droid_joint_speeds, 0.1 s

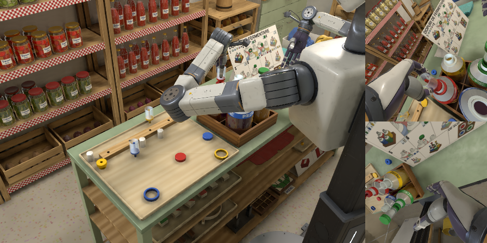R joints 72 41 -66 61 -73 98 -115, 576 -223 269, -58 75 -33, 37 -13 -92, 96, tips 15 -12 123, 21 106 124, 4 106 125, -13 107 122, -28 104 102. L joints 56 39 -50 110 50 -81 36, 570 128 265, -2 -5 -100, -94 34 1, 29, tips 15 -23 124, 24 -68 126, 6 -66 125, -10 -43 56, -22 -42 50. Torso joints 767. Base. Camera -549 753 963, 74 -30 -61, -37 -93 0

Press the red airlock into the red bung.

[0.00, 0.00, 0.00, 0.00, 0.00, 0.00, 0.00, 0.00, 0.000, 0.000, 0.000, 0.000, 0.000, 0.000, 0.000, 0.000, 0.000, 0.000, 0.000, 0.000, 0.000, 0.000, 0.000, -0.01, -0.01, -0.01, 0.00, -0.01, 0.00, 0.01, 0.86, 0.000, 0.000, 0.000, 0.000, 0.000, 0.000, 0.000, 0.000, 0.000, 0.000, 0.000, 0.000, 0.000, 0.000, 0.000, 0.000, 0.000, 0.000, 0.00]
